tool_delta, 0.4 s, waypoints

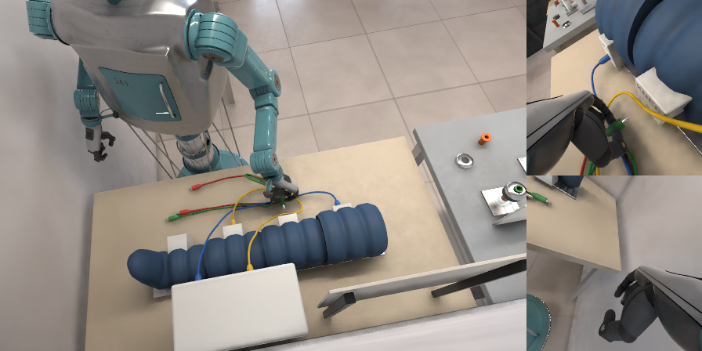R -652 1057 642, 7 99 16, -38 17 -91, 16, tips 17 25 106, 17 69 108, 7 44 74. L -14 1092 433, -28 92 -27, -92 -34 -21, 4, tips 18 -33 106, 19 -60 107, 6 -44 63. Base. Camera 1928, -6 90 44, 100 7 0

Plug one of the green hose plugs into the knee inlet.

R500500500500500500501t499500500i500500500m500500500 L504495508500500500496t500493497i501509496m500500500 B500500500
